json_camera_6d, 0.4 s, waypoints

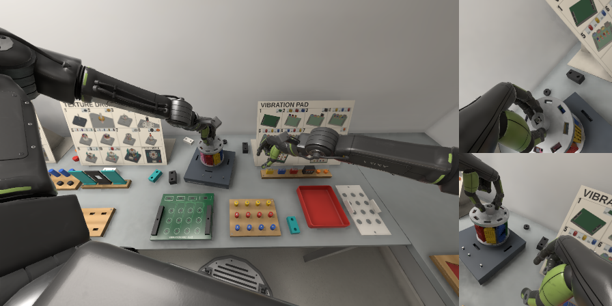R 120 23 573, -41 66 63, -18 -74 65, 28, tips 15 17 124, 15 77 125, 6 43 74, -10 40 66, -21 39 59. L -84 -54 633, 5 66 75, -30 73 -62, 19, tips 15 -29 124, 24 -65 125, 6 -62 125, -10 -43 56, -22 -41 51. Base. Camera 609, 0 -66 -75
{"right": {"position": [0.120, 0.023, 0.573], "rotation": [-0.892, -0.153, -0.425, -0.182, -0.740, 0.648], "gripper": 0.028, "thumb": [0.015, 0.017, 0.124], "index": [0.015, 0.077, 0.125], "middle": [0.006, 0.043, 0.074], "ring": [-0.010, 0.040, 0.066], "little": [-0.021, 0.039, 0.059]}, "left": {"position": [-0.084, -0.054, 0.633], "rotation": [0.953, 0.190, -0.236, -0.298, 0.729, -0.617], "gripper": 0.019, "thumb": [0.015, -0.029, 0.124], "index": [0.024, -0.065, 0.125], "middle": [0.006, -0.062, 0.125], "ring": [-0.010, -0.043, 0.056], "little": [-0.022, -0.041, 0.051]}, "base": [0.000, 0.000, 0.000]}

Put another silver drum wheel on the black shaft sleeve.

{"right": {"position": [0.120, 0.023, 0.573], "rotation": [-0.892, -0.153, -0.425, -0.182, -0.740, 0.647], "gripper": 0.028, "thumb": [0.015, 0.017, 0.124], "index": [0.015, 0.076, 0.125], "middle": [0.006, 0.043, 0.074], "ring": [-0.010, 0.040, 0.066], "little": [-0.021, 0.039, 0.059]}, "left": {"position": [-0.084, -0.048, 0.638], "rotation": [0.958, 0.180, -0.225, -0.283, 0.735, -0.616], "gripper": 0.004, "thumb": [0.017, -0.054, 0.115], "index": [0.021, -0.048, 0.120], "middle": [0.006, -0.052, 0.120], "ring": [-0.010, -0.043, 0.055], "little": [-0.021, -0.041, 0.051]}, "base": [0.000, 0.000, 0.000]}
